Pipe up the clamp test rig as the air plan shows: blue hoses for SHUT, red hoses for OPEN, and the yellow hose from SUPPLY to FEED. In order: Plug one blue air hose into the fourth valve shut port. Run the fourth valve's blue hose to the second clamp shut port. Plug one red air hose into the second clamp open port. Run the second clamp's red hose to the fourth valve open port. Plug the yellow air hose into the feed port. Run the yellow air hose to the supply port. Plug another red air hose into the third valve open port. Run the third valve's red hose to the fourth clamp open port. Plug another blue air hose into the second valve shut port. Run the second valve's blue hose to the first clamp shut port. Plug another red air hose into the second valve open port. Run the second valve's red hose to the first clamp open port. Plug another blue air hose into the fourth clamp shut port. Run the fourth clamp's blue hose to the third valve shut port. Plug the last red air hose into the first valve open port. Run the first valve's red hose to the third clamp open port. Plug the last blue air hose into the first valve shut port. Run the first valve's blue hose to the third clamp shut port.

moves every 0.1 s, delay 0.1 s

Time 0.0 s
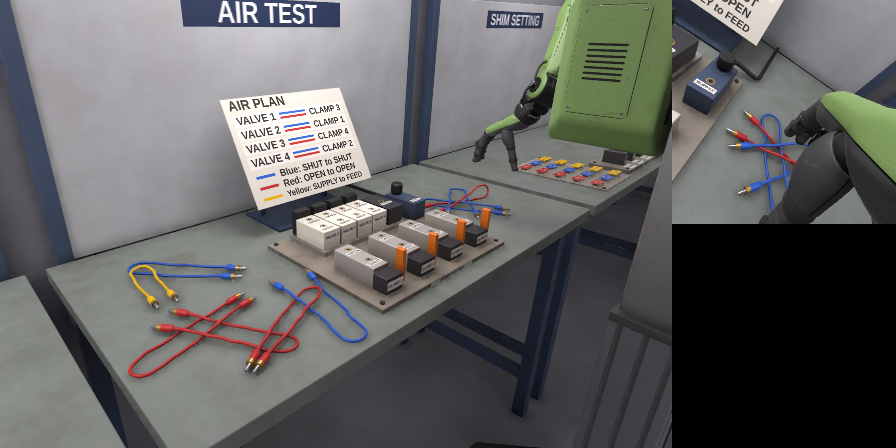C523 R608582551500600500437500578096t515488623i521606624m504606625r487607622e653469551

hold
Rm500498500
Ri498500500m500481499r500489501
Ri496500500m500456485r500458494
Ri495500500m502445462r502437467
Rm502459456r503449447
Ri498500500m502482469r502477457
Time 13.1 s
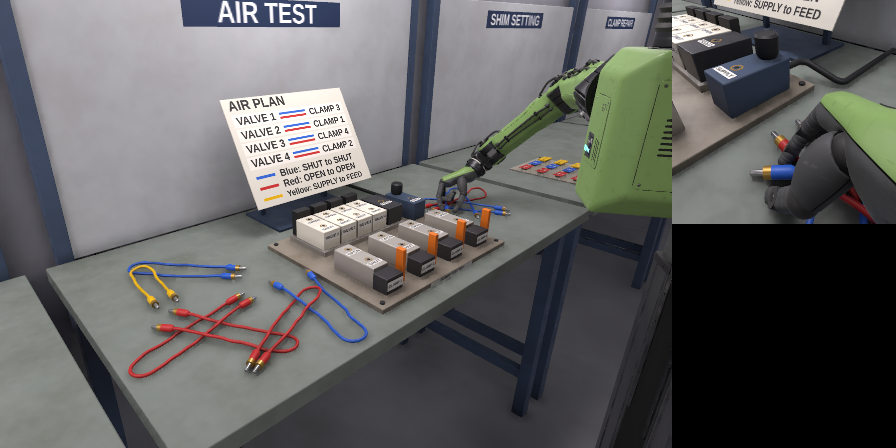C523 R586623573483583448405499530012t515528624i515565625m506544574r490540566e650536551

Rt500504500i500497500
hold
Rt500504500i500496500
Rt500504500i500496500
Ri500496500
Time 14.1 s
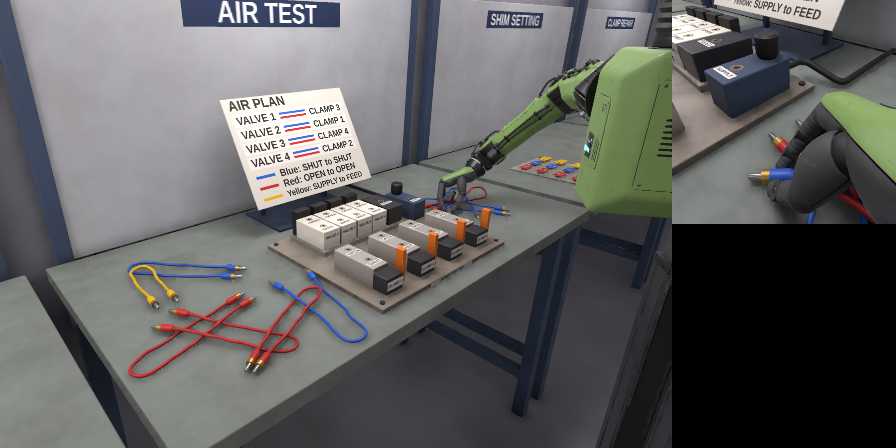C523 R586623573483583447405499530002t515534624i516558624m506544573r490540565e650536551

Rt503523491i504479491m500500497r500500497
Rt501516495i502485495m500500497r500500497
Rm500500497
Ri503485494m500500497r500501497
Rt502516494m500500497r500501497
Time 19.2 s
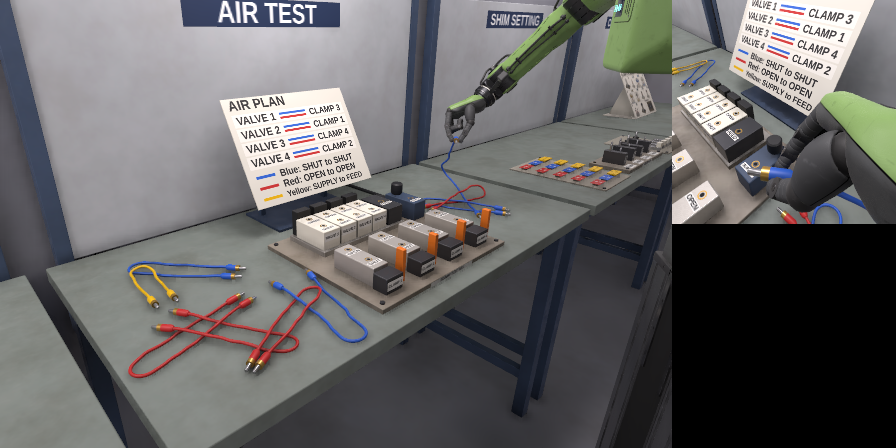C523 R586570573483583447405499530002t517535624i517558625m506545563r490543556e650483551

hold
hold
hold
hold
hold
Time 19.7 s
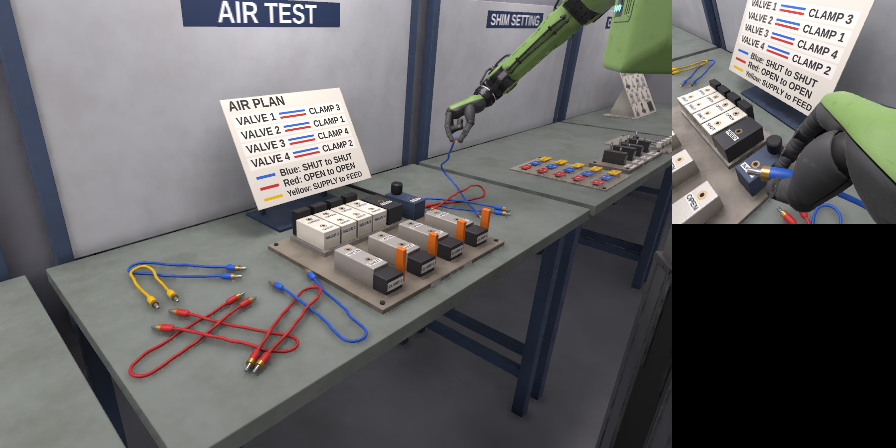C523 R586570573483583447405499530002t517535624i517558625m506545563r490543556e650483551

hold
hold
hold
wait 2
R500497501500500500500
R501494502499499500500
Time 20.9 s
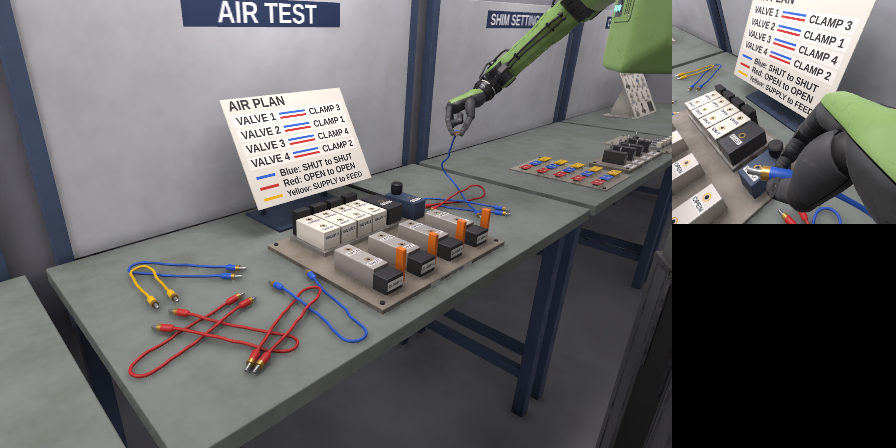C523 R587565575485581443404500527002t517535624i517558625m506545563r490543556e648482552

R503478508496497500500
R503477509496497500500
R503477509496497501500
R503476509497497501500
R503475509497498500500i502486495
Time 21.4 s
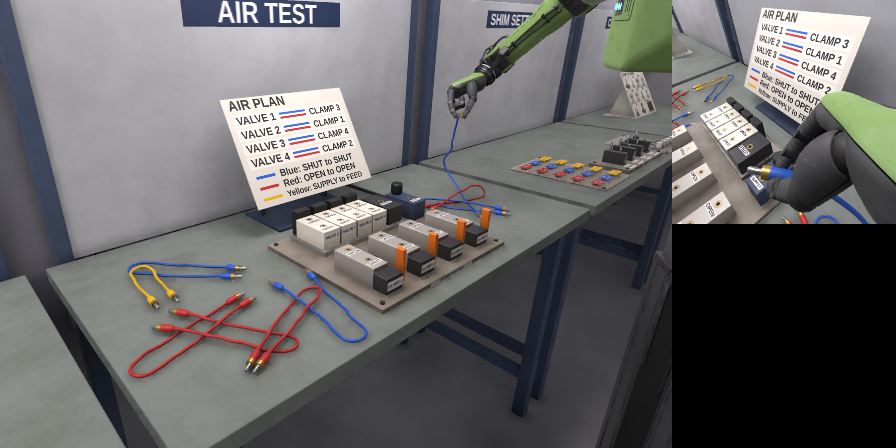C523 R589554579487577438402500521002t517535624i517558625m506545563r490543556e645479553

R503474509497498500500
R504474508498498500500
R504474508499498500500
R504474508499499500500
R503474509499499500500
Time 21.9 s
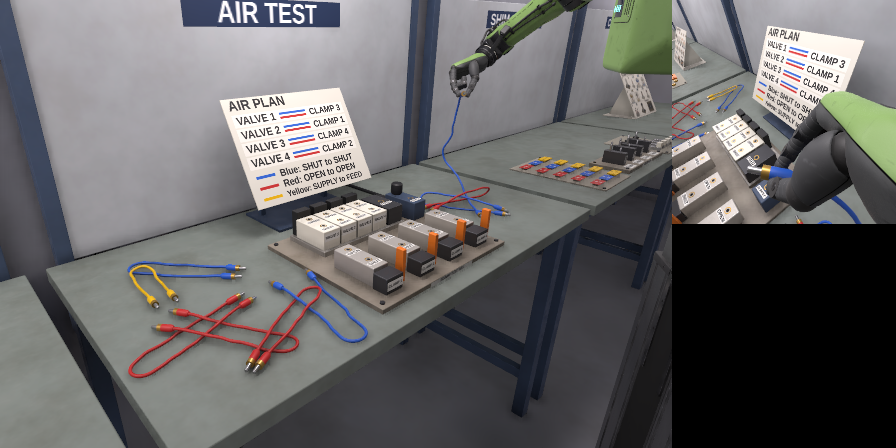C523 R591540585489574434402501517002t517535624i517559625m506545563r490543556e642475554

R503474509
R503476508t502518493i502483493
R503477507t502516494i501485494
R503480506
R503482505
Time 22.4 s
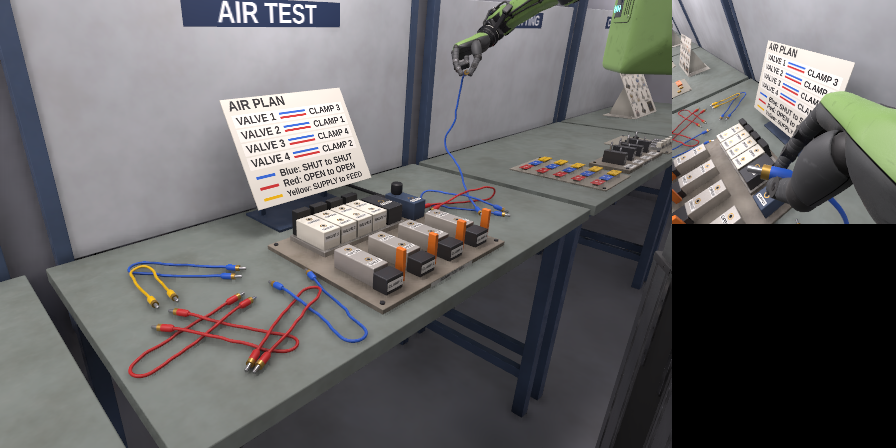C523 R592526590490573433401501516002t517535624i517559625m506545563r490543556e639472554

R503485504
R502488503501500499500
R501490503
R501491502
R501494501
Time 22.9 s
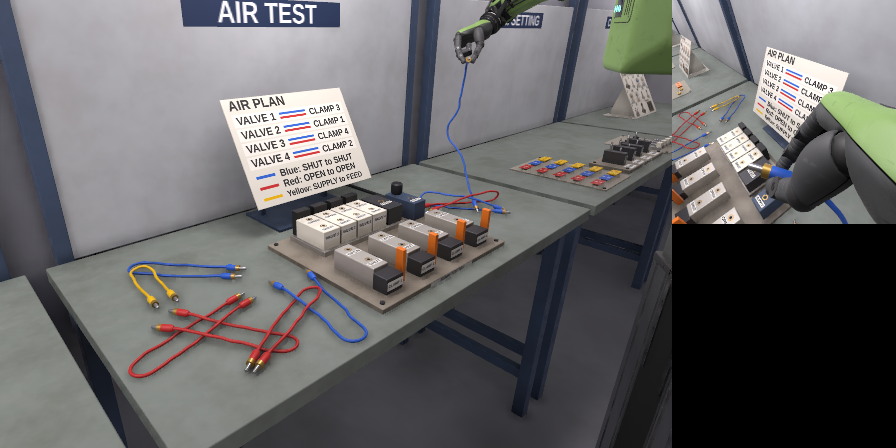C523 R594519592490574434401502517002t518535624i516559625m506545563r490543556e637470554

hold
hold
Rt500516494
hold
hold
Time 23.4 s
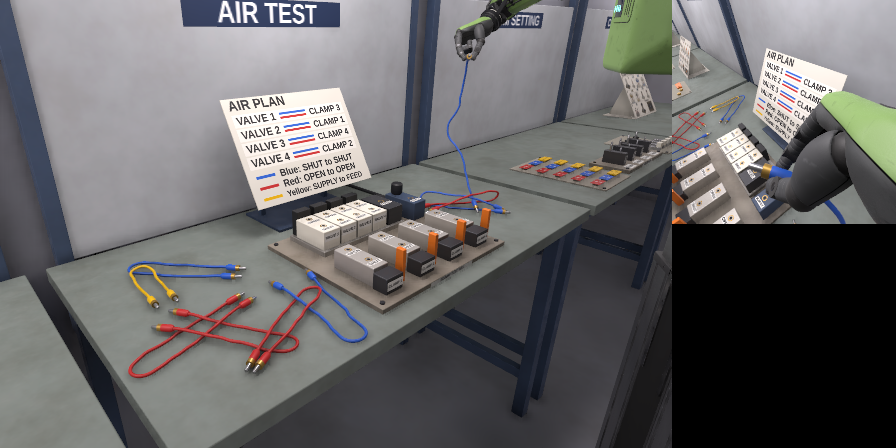C523 R594517593490574434401502517002t518535624i516559625m506545563r490543556e636469554

hold
hold
hold
hold
hold
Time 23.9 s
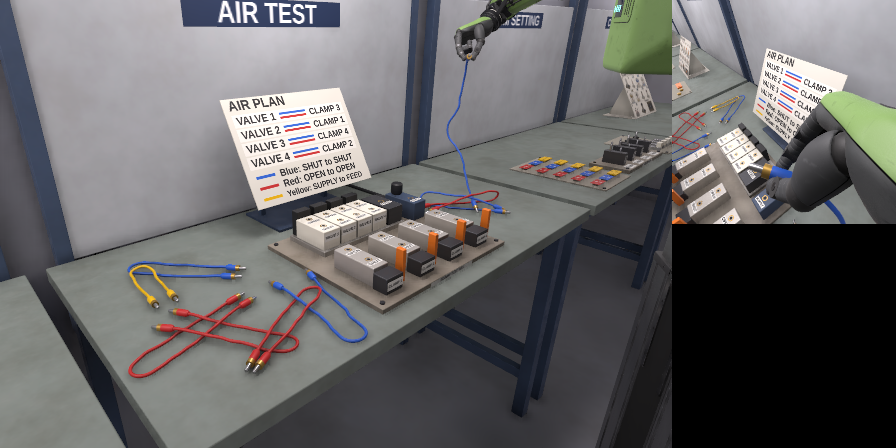C523 R594517593490574434401502517002t517535624i516559625m506545563r490543556e636469554

hold
hold
hold
hold
hold
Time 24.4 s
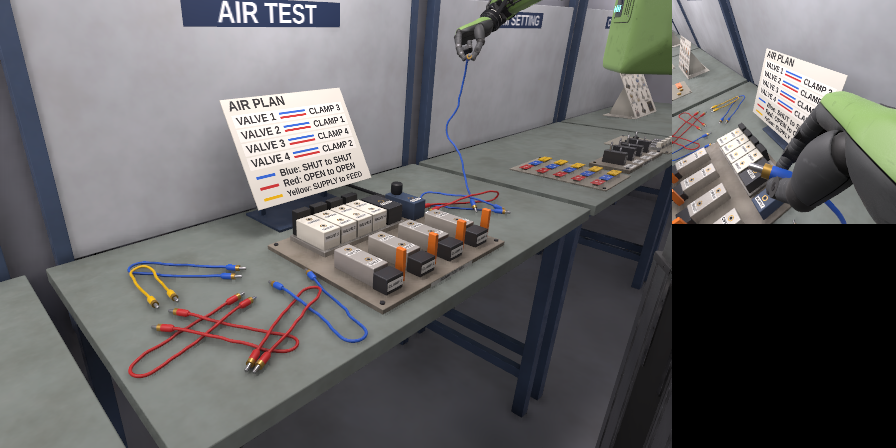C523 R594517593490574434401502517002t517535624i516559625m506545563r490543556e636469554

hold
hold
Rt499516494
hold
hold
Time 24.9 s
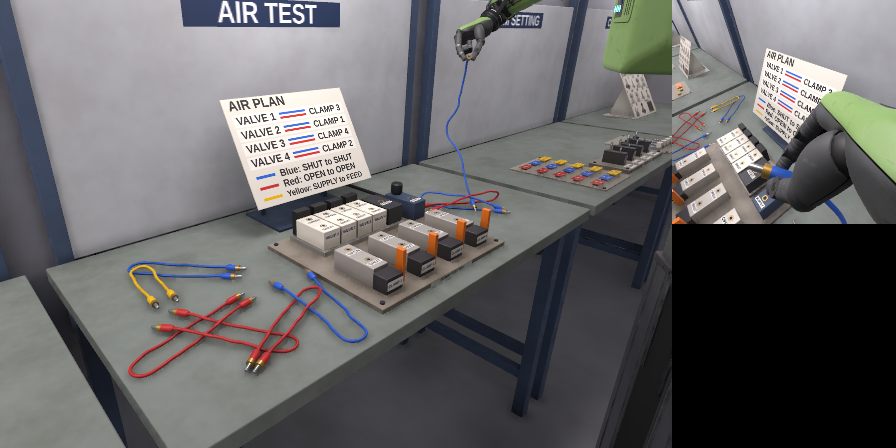C523 R594517593490574434401502517002t517536624i516559625m506545563r490543556e636469554

hold
hold
R500497501501501500500
R501495503e500498500
R502493504502501500500
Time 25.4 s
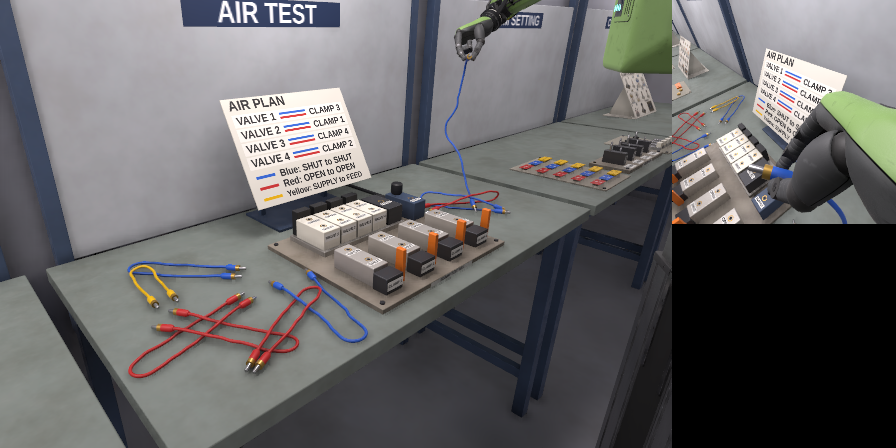C523 R594517593490574434402502517001t516536624i516559625m506545563r490543556e637468554

R502491506502502500500
R502487508503502500500
R504486508503502500500
R505485508503503500500
R505486507503503500500t502517494i503484494
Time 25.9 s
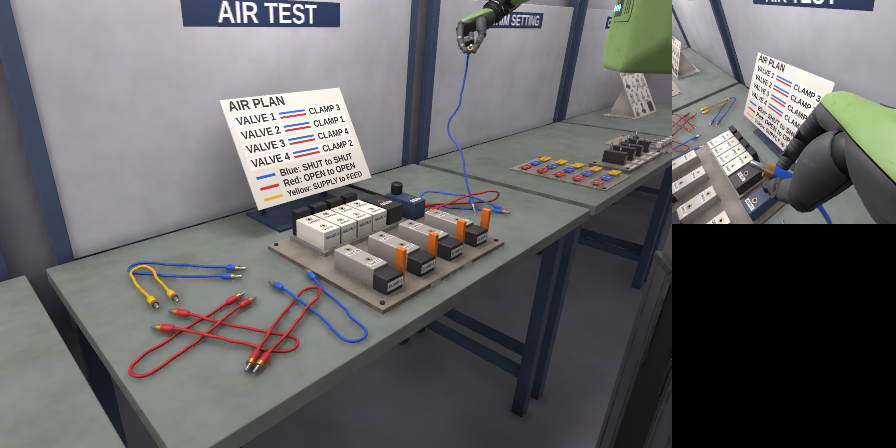C523 R595512597488577437402501520001t515536624i516559625m506545563r490543556e635468554

R504487506503502500500t502510496i502490496
R503488506502502500500t502510496i502488495m500500501
R502490505502502499500t500497503i499503503m500499512r500497510
R502491504
R502492502501501500500t500499502i499501502
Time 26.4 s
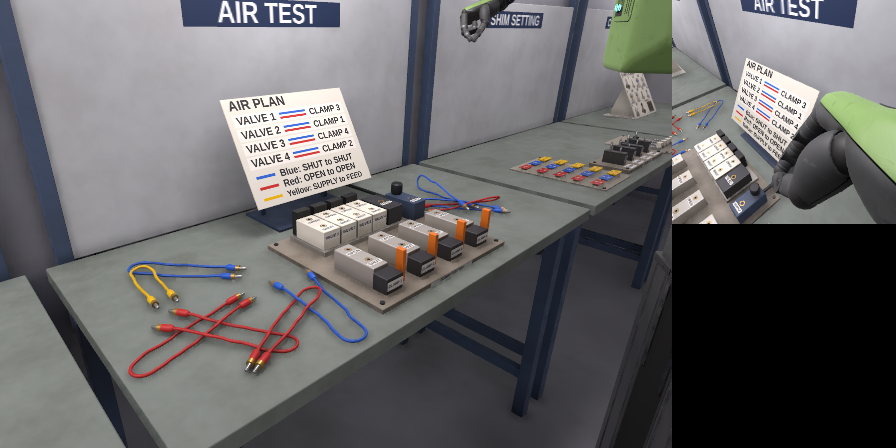C523 R597505601485580442403500525000t515542622i517553624m507544565r490542558e634466554

R502494502501501501500t500503501i500496500
R501496501t502515495i503484494m500500499r500501499
Rt504530486i506470485m500500497r500500497
Rt506539476i509462475r500500497
Rt506538477m500500497r500500497
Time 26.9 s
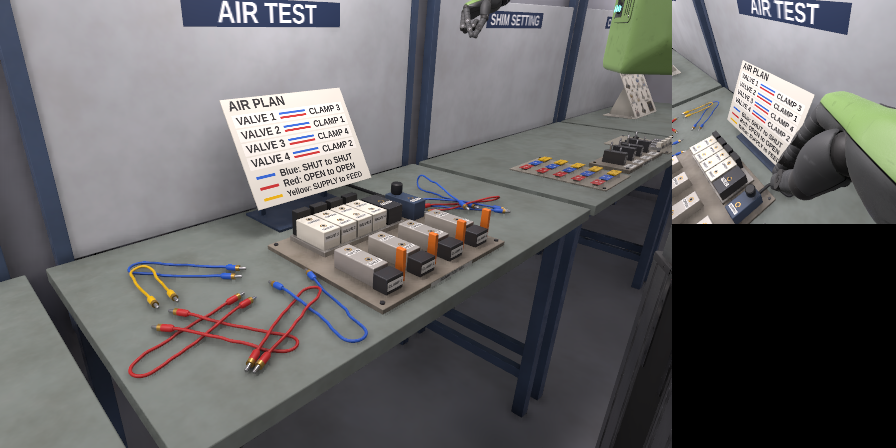C523 R598502602484581443404499526000t515543624i517551625m506544573r490540565e634466554

Rt507536478i508464476m500500497
R499502499501499499500t507523488i505475486m500500499
R498505498501497499500t506498499i501498497m500500502r500500502
R496507496502496499500t504480502i498516500m500500505r500500504
R495509496502495499500t503480502i498518501r500500504
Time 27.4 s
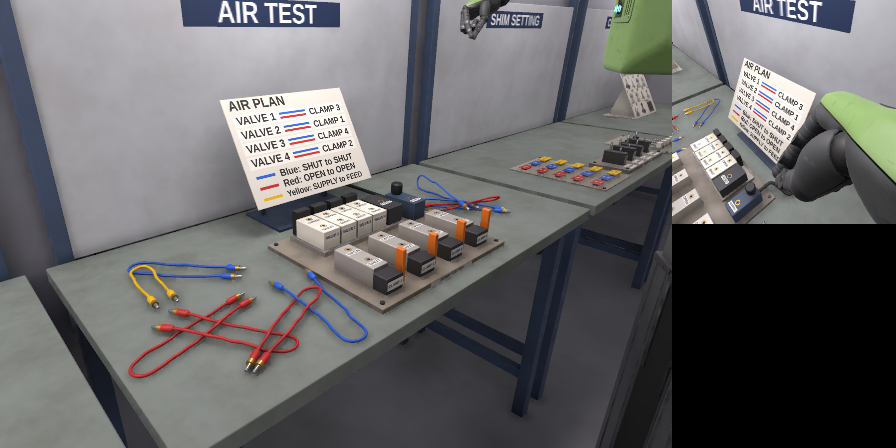C523 R598503602486581444403500524000t512544623i517552625m507544570r490540562e633466554

R495511494502493499500t501484501
R495513493503492499500
R494516492503490499500t500498500
R494518490503489498500
R494520489503489498500
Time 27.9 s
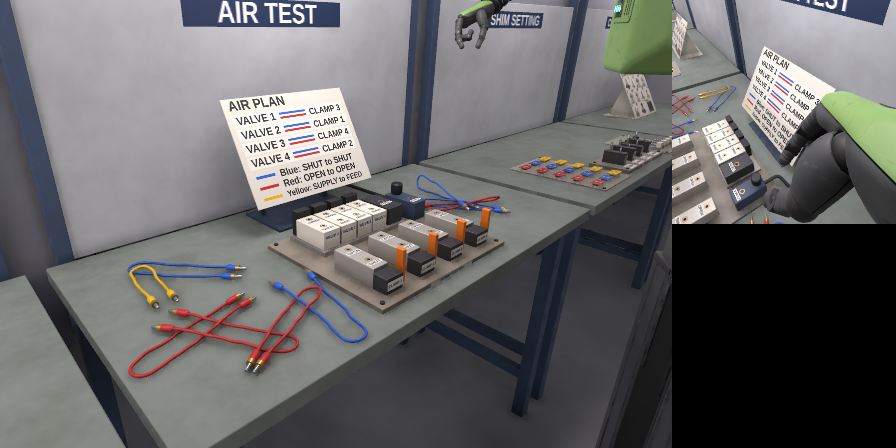C523 R595510599495584446401501510017t515525624i515569626m507544574r490540566e632466554

R494520489503488499500
R496519489503488500500
R497518489502489500500
R497517489502491500500
R497516490501491500500
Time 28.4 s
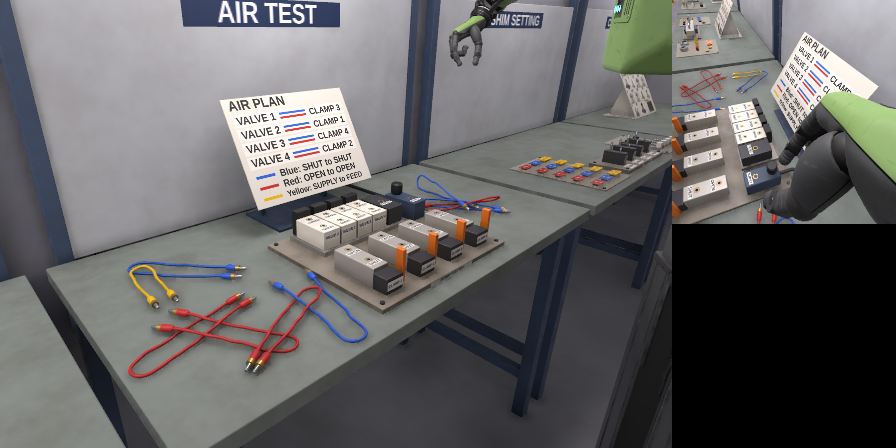C523 R593521593508587451401503489018t515524625i515569626m507544574r490540566e630466554

R498514491501492500500
R499512492501493500500
R499510492501494500500
R500509493501495500500
R500507494500496500500
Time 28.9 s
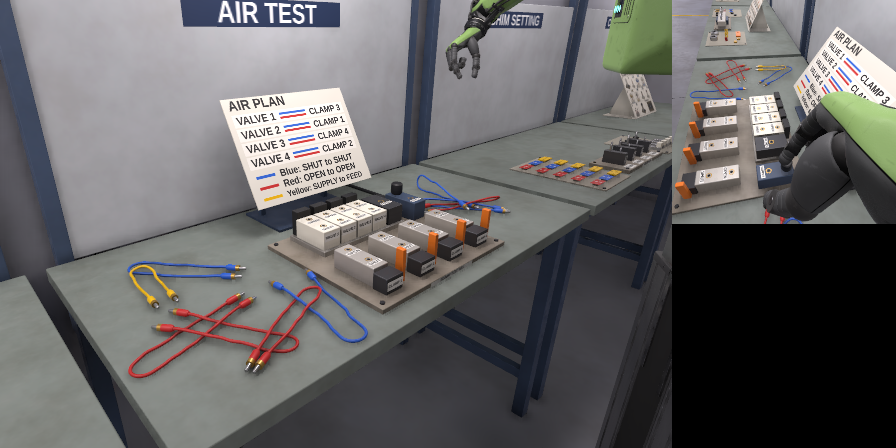C523 R593529588515588454403503474018t515524625i515569626m507544574r490540566e628467555

R500505495500497500500
R500503497
hold
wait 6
R501501500
R501504500
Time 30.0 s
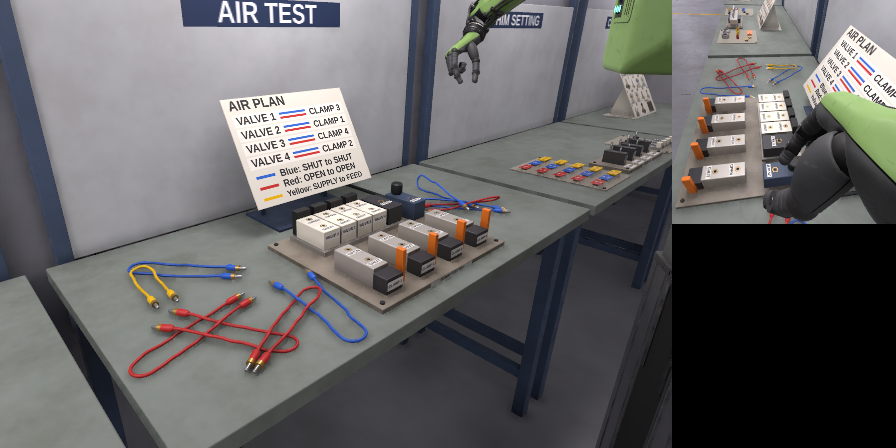C523 R593531586517587455405503470018t515524625i515569626m507544574r490540566e628467555

R500507499e500506500
R500511499500499500500e499512500
R499515500e499517500
R499519501e499520500
R500522500e500522500
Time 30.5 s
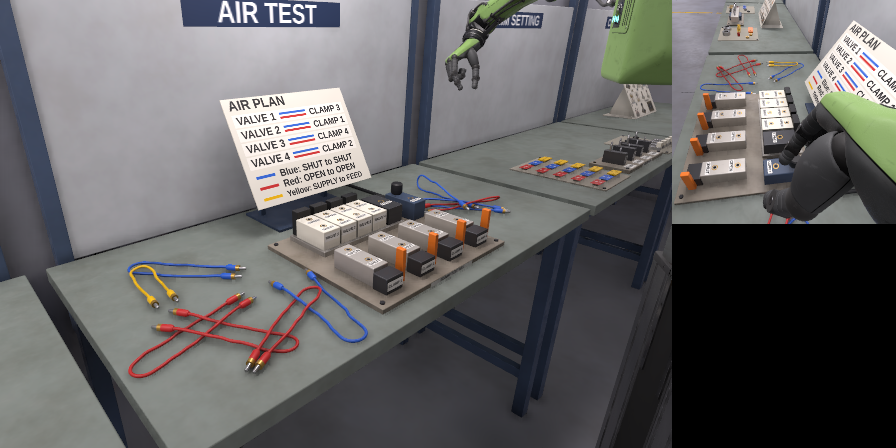C523 R593536586517588455405503469018t515524625i515569626m507544574r490540566e628471555

R500525500e501522500
R500527500e501523500
R500525500e501523500
R500523500e501522500
R499522501e500522500
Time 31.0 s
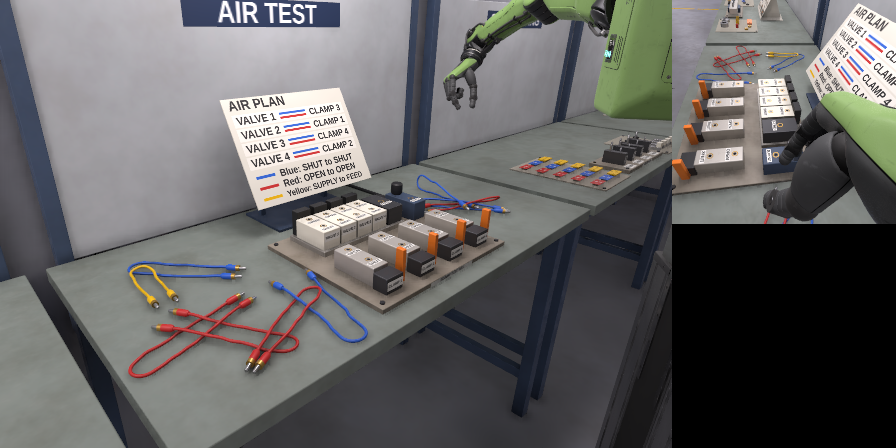C523 R593550586517588456405503469018t515524625i515569626m507544574r490540566e628484555

R499521501e500522500
R500523500e500522500
R500524500e501522500
R500523500e500522500
R499522501e500522500
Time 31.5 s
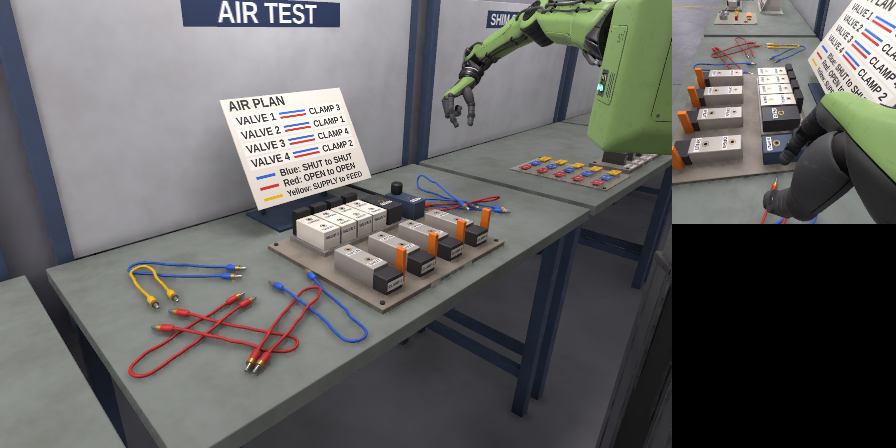C523 R593563586517588456405503469018t515524625i515569626m507544574r490540566e628497555

R499522501e500522500
R500523501e500522500
R500521500e500522500
R500523500e500522500
R499523500e500522500
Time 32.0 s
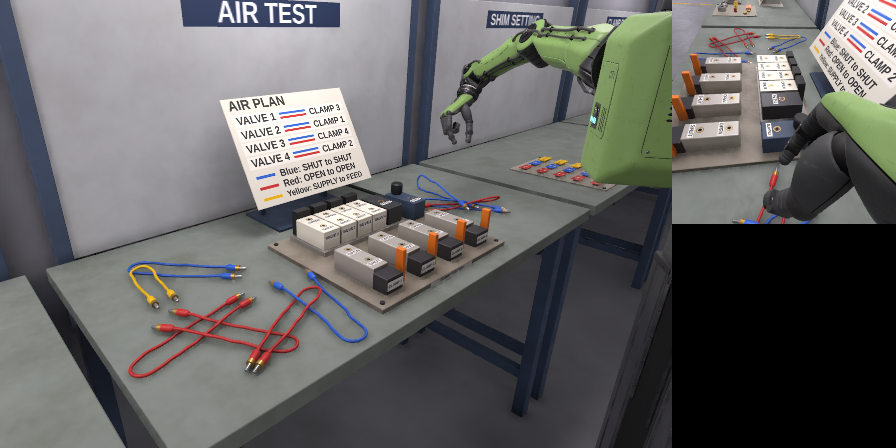C523 R593575586517588456405503469018t515524625i515569626m507544574r490540566e628509555

R500522501e500522500
R500521501e500522500
R500522500e500522500
R499523500e500522500
R499522500e500522500
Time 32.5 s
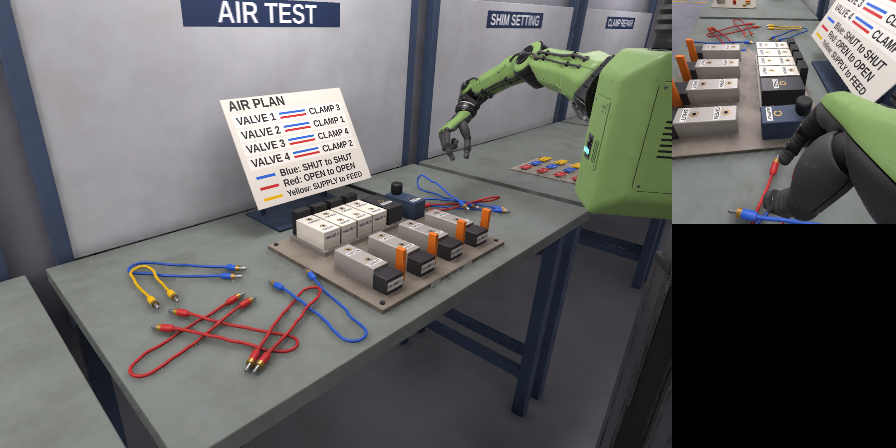C523 R593587586517588456405503469018t515524625i515569626m507544574r490540566e628522555

R500522501e500522500
R500523501e500522500
R500523500e500522500
R500522500e500522500
R500519500e500521500
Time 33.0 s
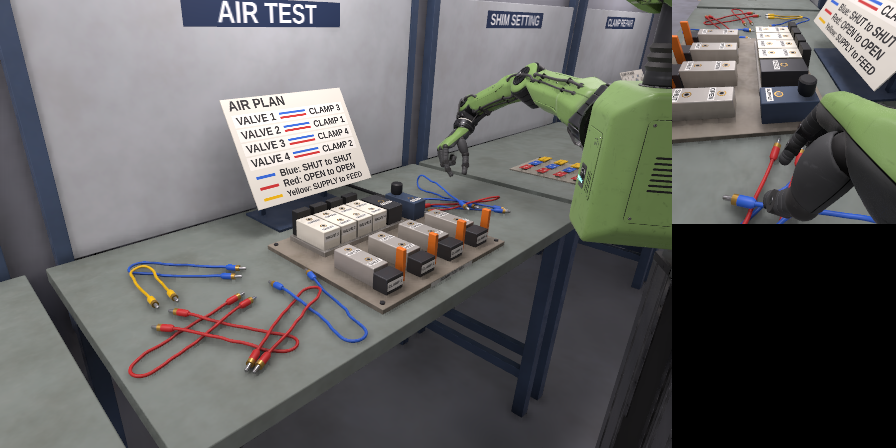C523 R593600586517588456405503469018t515524625i515569626m507544574r490540566e628534555

R500515500e499519500
R500511500e499513500
R500507500
hold
R500501499
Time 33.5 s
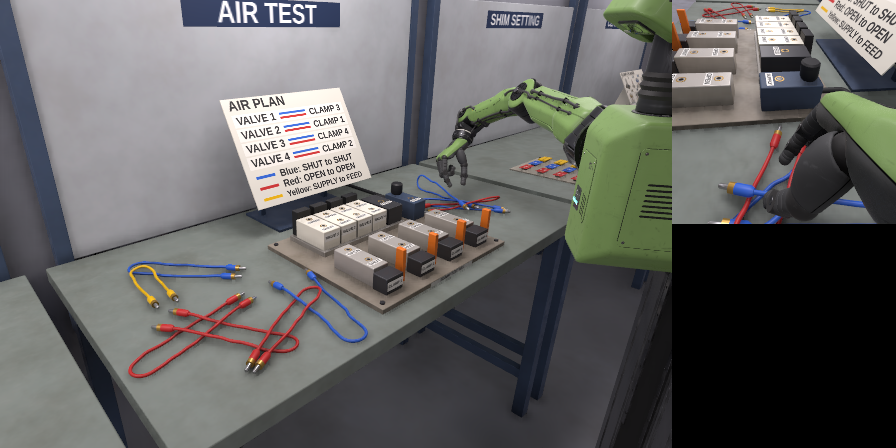C523 R593607586517588455405503469018t515524625i515569626m507544574r490540566e627542555

hold
hold
R501502498499500500500
R501504496498500500500
R502505494498499500500
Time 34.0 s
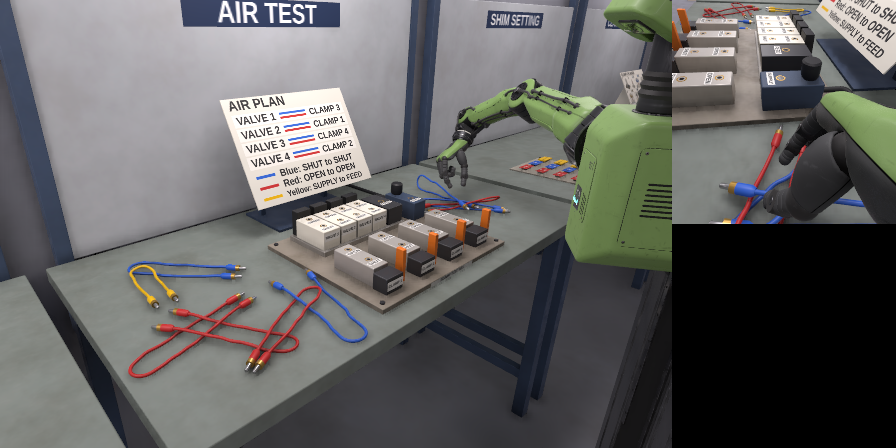C523 R593608586517587455405503469018t515524625i515569626m507544574r490540566e628542555

R503507493497499500500
R504509491496499500500
R504511490496498500500
R504511489497498500500
R504511489497498500500
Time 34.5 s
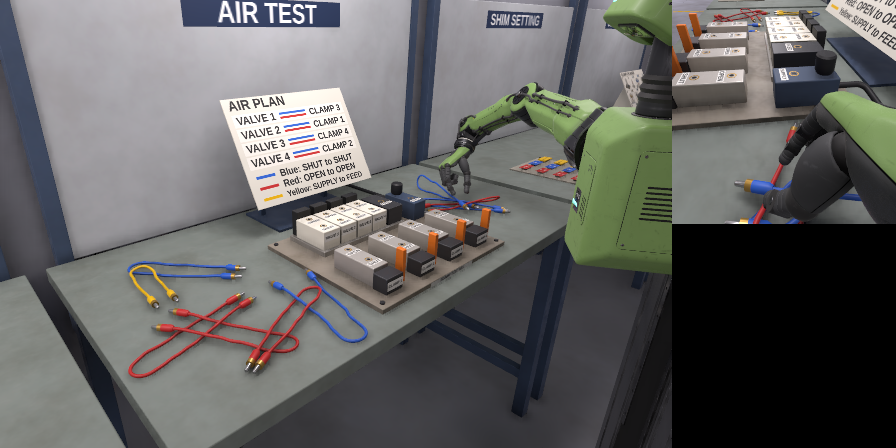C523 R595613581519584450406501467018t515524625i515569626m507544574r490540566e629545555

R504510490
R504509492499499500500
R502509494
R501508496
R500506498
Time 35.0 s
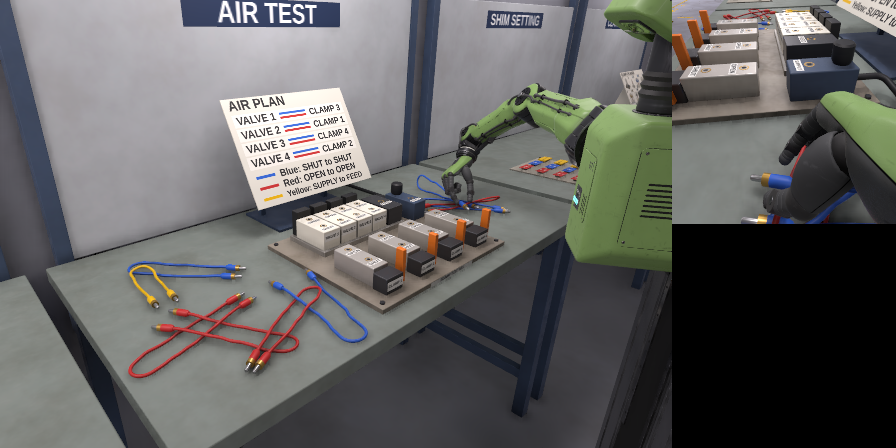C523 R597618577520583448406500465018t515524625i515569626m507544574r490540566e631545555

R500505499500500501500
R500504500501500501500
R500503500
R500502499
R501501499
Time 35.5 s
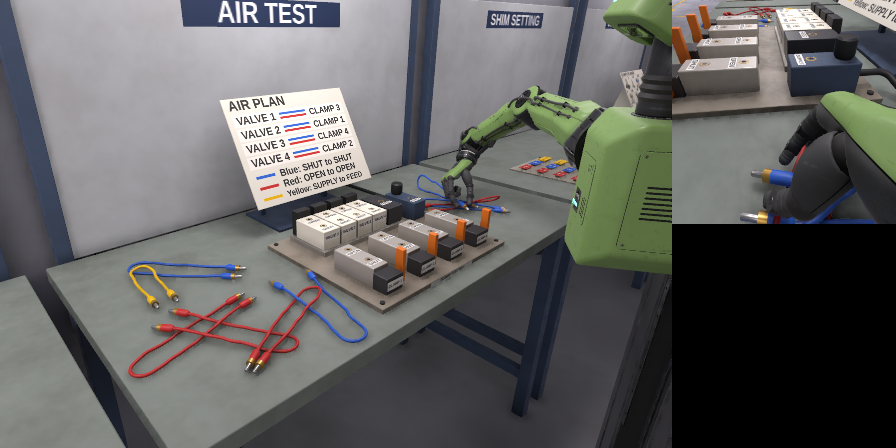C523 R597620576519584449406500465018t515524625i515569626m507544574r490540566e632547555

hold
hold
hold
hold
hold
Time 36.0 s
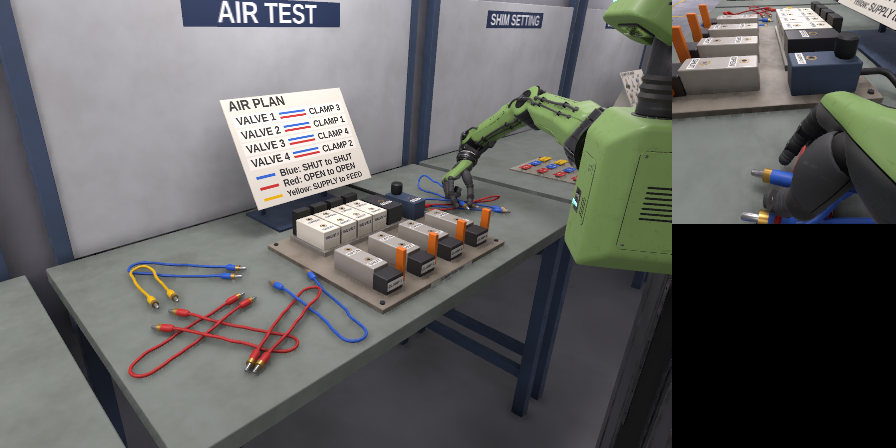C523 R597621576519584449406500465017t515524625i515569626m507544574r490540566e632547555

hold
hold
hold
hold
hold
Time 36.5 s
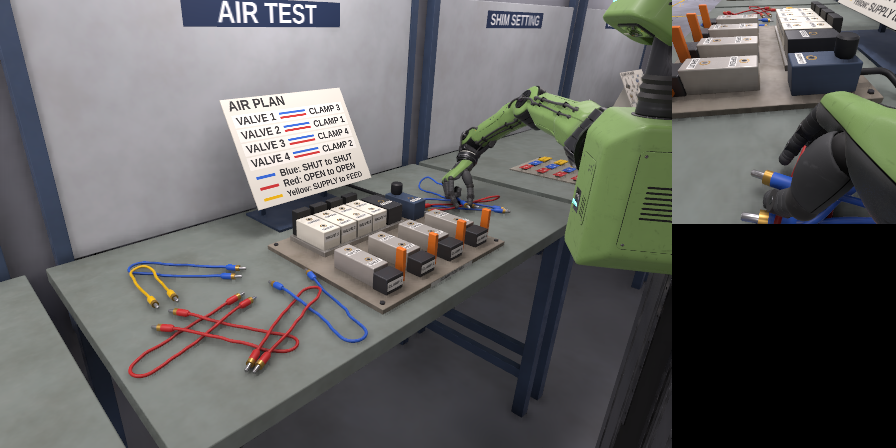C523 R597621576519584449406500465017t515524625i515569626m507544574r490540566e632547555

R501500501501501500500
R502501503502501500500
hold
hold
hold
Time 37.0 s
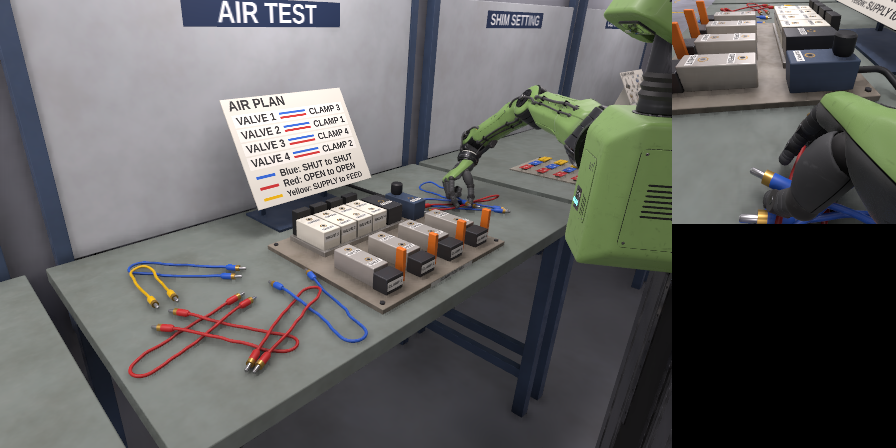C523 R598621577519585450406500466018t515524625i515569626m507544574r490540566e632546555

hold
hold
hold
Rt500502500i500497500
Rt500506500i500493500
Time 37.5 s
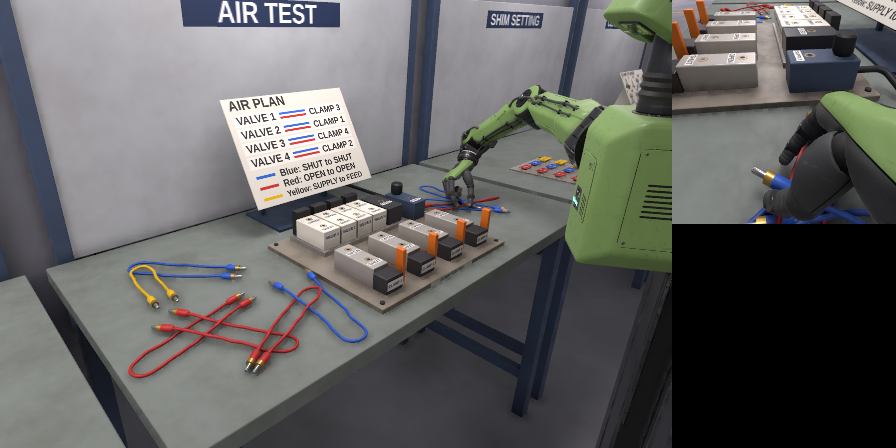C523 R598621577519585450406500466018t515524625i515569626m507544574r490540566e632546555

Rt500506500
Rt500506500i501493500
Rt500505500i501493500
Rt500505500i501493500
Rt500505500i501493500
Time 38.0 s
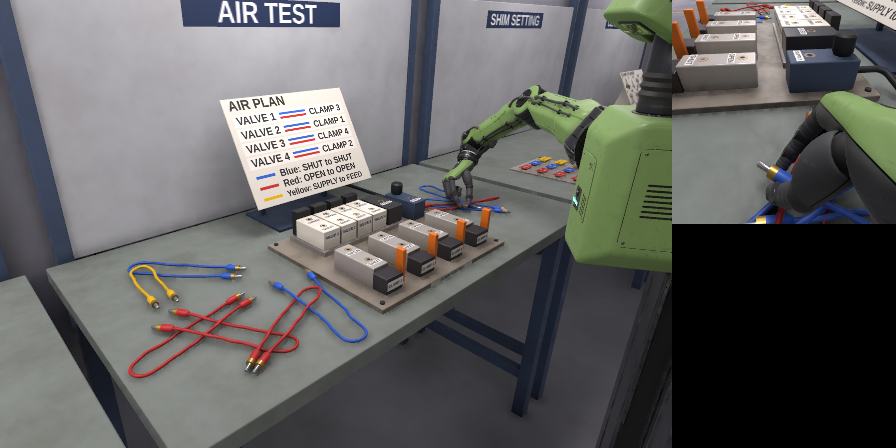C523 R598621577519585450406500466005t515532625i516559626m507544574r490540566e632546555

Rt500509497i501490496m500499499
Rt502524490i504476488m500500497r500500497
Rt505537481i507465478
Rt506538479i508465478m500500497r500500497
Rt506531483m500500497r500500497
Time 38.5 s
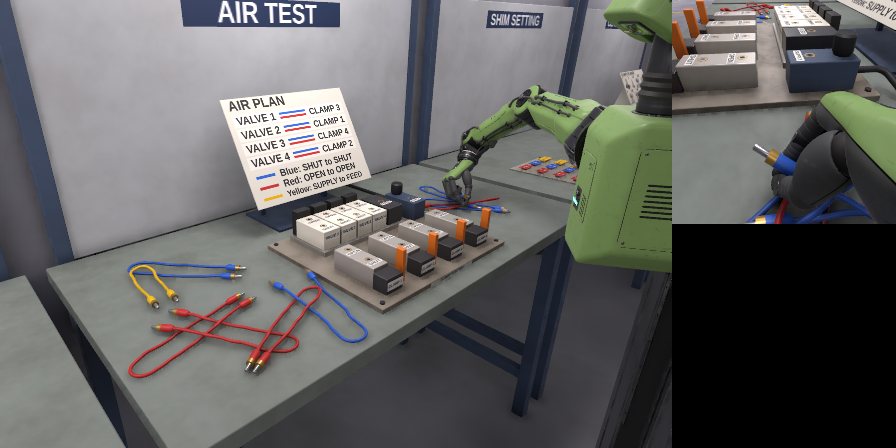C523 R598621577519585450406500466000t514541622i518548622m507544572r490540563e632546555

Rt507530484i506472482m500500497
Rm500500497r500500497
Rt508531483i506471481m500500497r500501497
Rm500500497
Ri506471481m500500497r500501497
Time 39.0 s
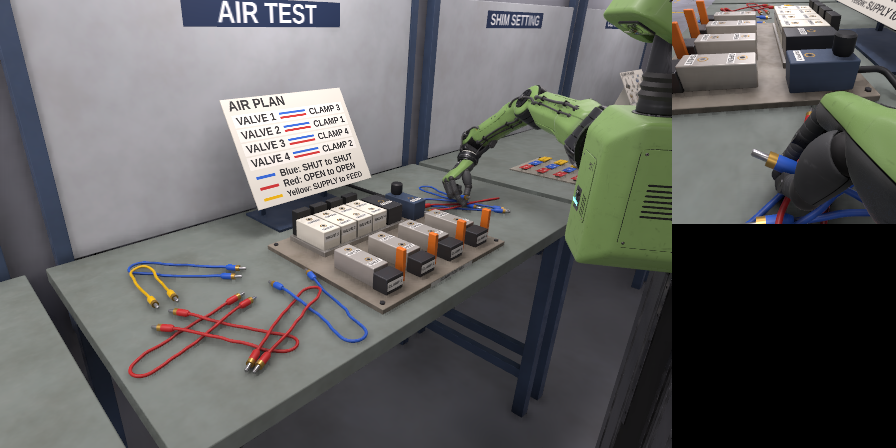C523 R598621577519585450406500466000t511542621i518548623m507544567r490541559e632546555

Rt509531483i506471481m500500497
Rr500501498
Ri506470480m500501498
Rr500501499
Rt509532483
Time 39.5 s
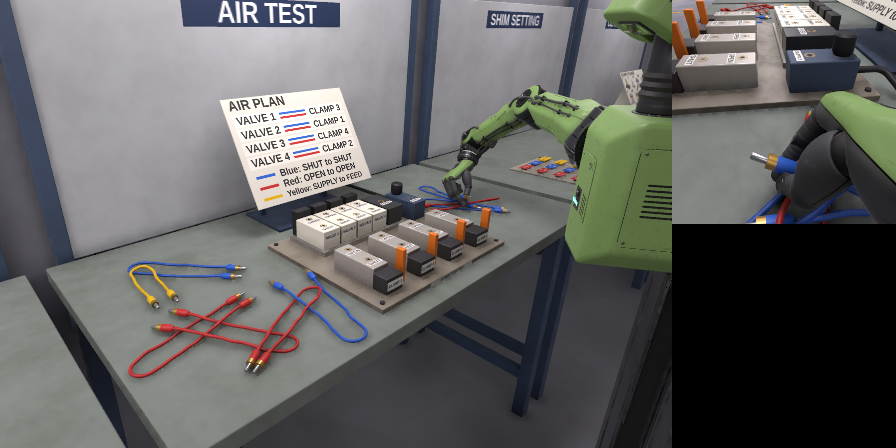C523 R598621577519585450406500466000t510542621i518547623m507545563r490542556e632546555

hold
hold
hold
hold
Ri505474483
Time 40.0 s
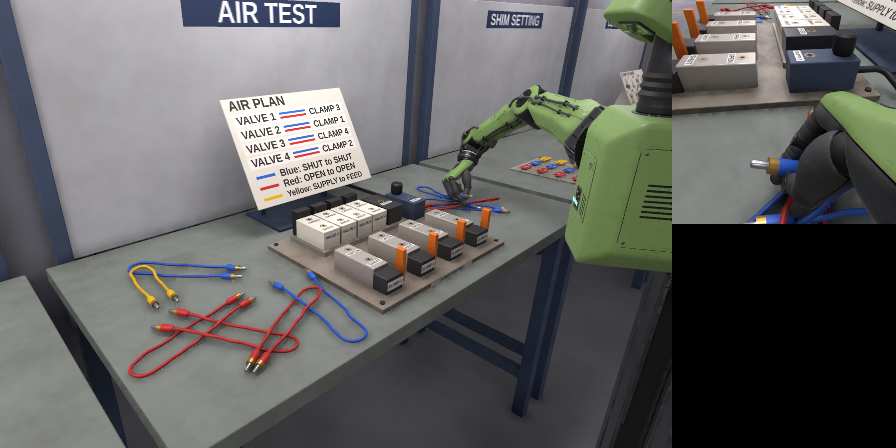C523 R598621577519585450406500466000t508546620i519543621m507545563r490543556e632546555

Rt511527485
hold
hold
hold
hold
hold
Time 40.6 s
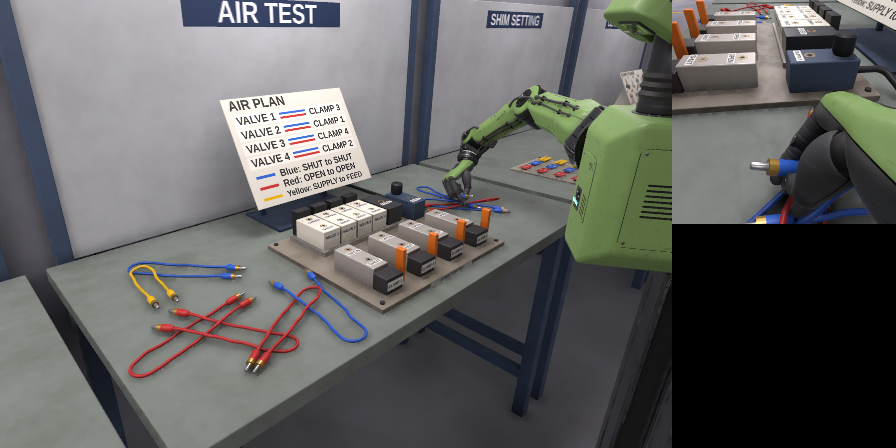C523 R598621577519585450406500466000t508546620i519543622m507545563r490543556e632546555

Rt510517492i503485490m500499502r500499502
Rt508496501i499507500m500499506r500499505
Rt506481504i497523503m500497509r500498509
Rt506478505i496526505m500499508r500498508
Rt507478505i496525505m500500503r500499505
Rt503492501i499508501m500500502
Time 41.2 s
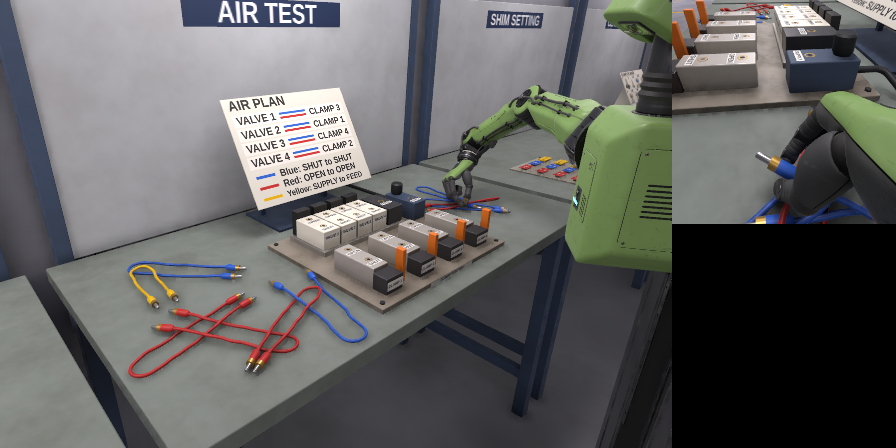C523 R598621577519585450406500466005t513532623i516561624m507542571r490541564e632546555

Rt501499500m500501502r500500501
Ri500498500
hold
Rt500501500
hold
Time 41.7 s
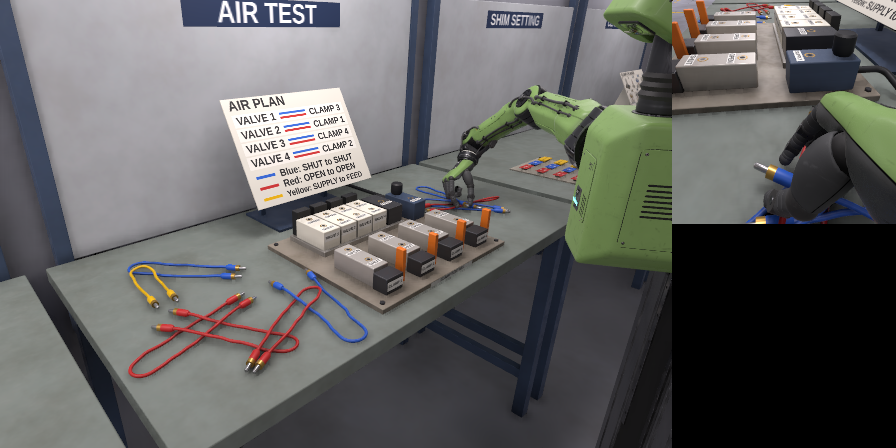C523 R598621577519585450406500466017t515525624i515569626m507544574r490540566e632546555

hold
R500498503501500500500
R499497505
R499498503501500500500
hold
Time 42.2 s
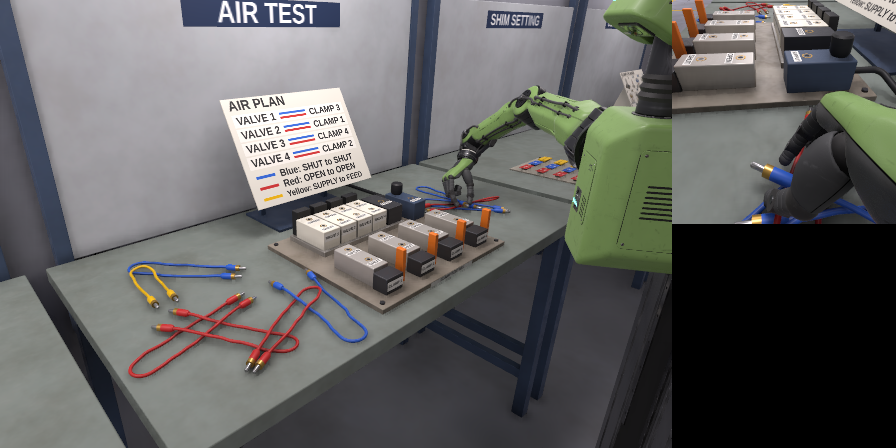C523 R598620579519585451406501466016t515525624i515569626m507544574r490540566e632547555

R500499500
hold
hold
R500500499
R500501498
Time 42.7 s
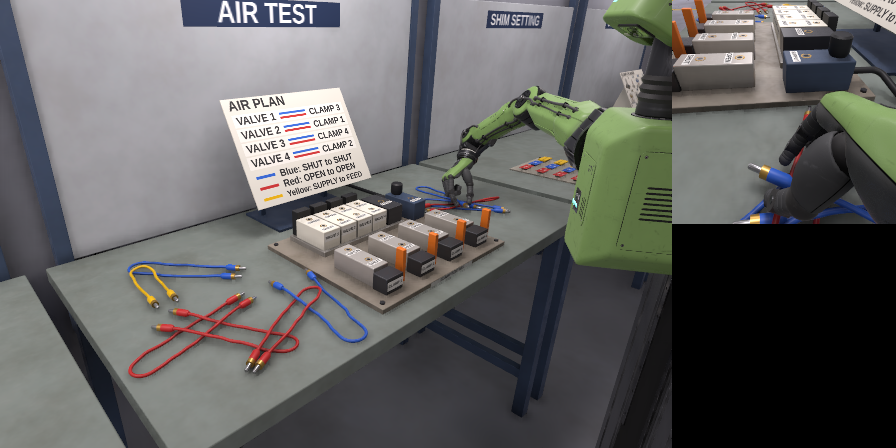C523 R598620579519585451406501466016t515525624i515569626m507544574r490540566e631547555

hold
hold
hold
hold
Rt500505500i501494500
hold
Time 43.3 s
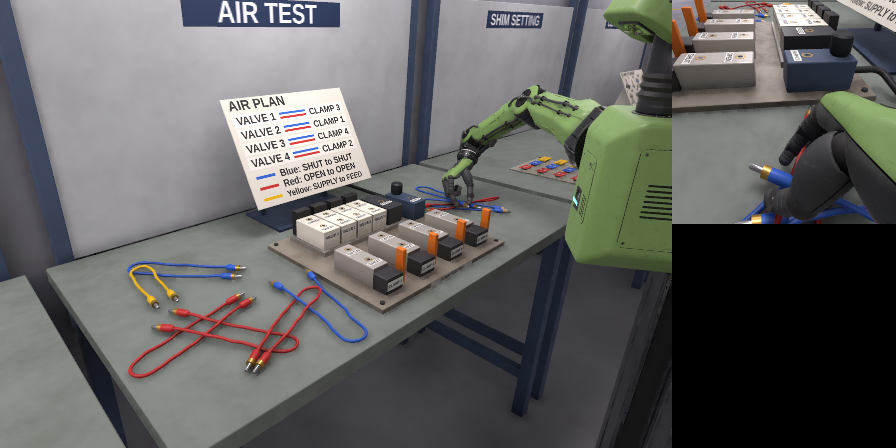C523 R598621578519585451406501466016t515525624i515569626m507544574r490540566e632546555

Ri501494500
Rt500504500i500494500
Rt500504500i500494500
Rt499504500i500494500
Rt500504500i501493500
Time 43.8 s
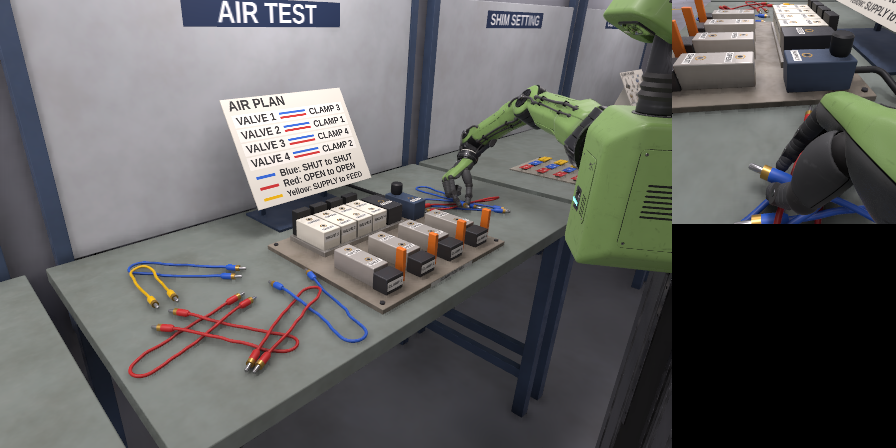C523 R598621578519585451406501466005t515532624i516560626m507544574r490540566e632546555

Rt500503499i501495498
Rt501508497i502491496m500500497r500500497
Rt501511496i501490495
Ri501491497m500500497r500500497
Rt501511497i501490497m500500497r500500497
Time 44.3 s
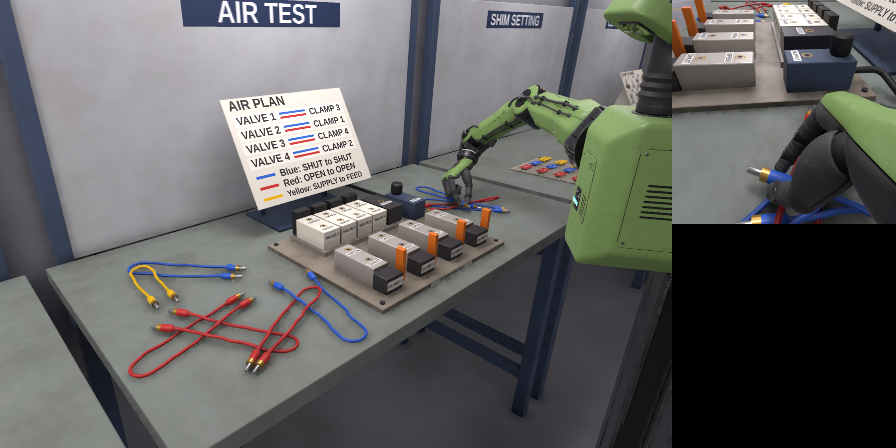C523 R598621578519585451406501466003t515533624i516557625m507544572r490540564e632546555

Rm500500497
Rm500500497r500500497
hold
Ri502489496m500500497r500501497
Rt502516495i503484494m500500497
Rt503521492i504479491m500500497r500501498
